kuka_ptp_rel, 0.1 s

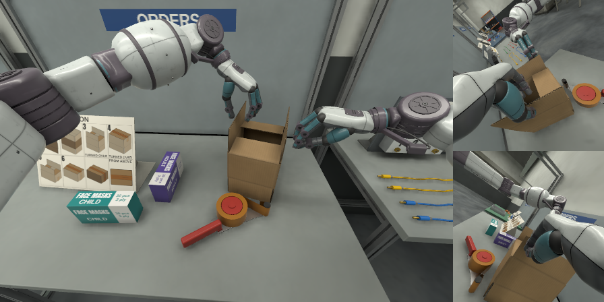R joints 93 75 -61 112 142 -43 -61, 653 -219 271, 17 55 -82, 25 78 58, 0, tips 19 59 150, 28 68 155, 6 62 153. L joints 123 22 -80 71 121 -81 -58, 793 -47 298, -1 -1 -100, 30 95 -1, 36, tips 21 -30 154, 30 -86 154, 6 -86 154. Torso joints 390. Base. Head 0 38. Camera 237 0 573, 79 0 -62, 0 -100 0

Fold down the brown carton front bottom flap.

R: PTP_REL {A1 1.52, A2 -0.44, A3 -1.95, A4 -0.02, A5 -0.03, A6 0.73, A7 0.03}
L: PTP_REL {A1 -0.50, A2 0.10, A3 -0.55, A4 0.11, A5 -0.03, A6 0.67, A7 -0.47}
L: GRIP(36.2)
SET_torso({t1 1.0})
